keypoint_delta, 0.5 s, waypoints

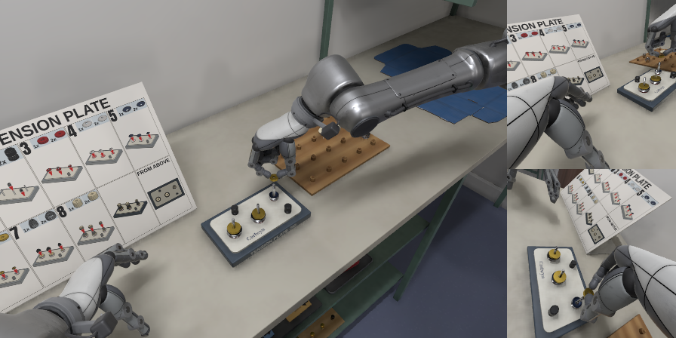R 24 505 521, 2 100 -7, -99 3 14, 3, tips 17 37 122, 19 64 124, 7 48 73, -11 44 65. L -206 523 277, 38 89 26, 31 14 -94, 104, tips 9 10 133, 25 -112 135, 6 -113 135, -11 -113 131. Base. Camera 601, -3 68 73, 100 4 0

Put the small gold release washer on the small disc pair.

R501513500495500501504499500t500503499i500497499m500500500r500500500 L500500500500499500500500500 B500500500
